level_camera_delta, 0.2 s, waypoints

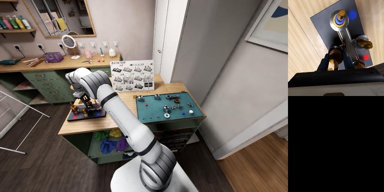R -462 571 557, 0 100 0, -20 0 -98, 39. Base. Head -31 43. Camera 657, 0 68 74, 100 0 0

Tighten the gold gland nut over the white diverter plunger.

R500499500500531499491 B500500500 E501500
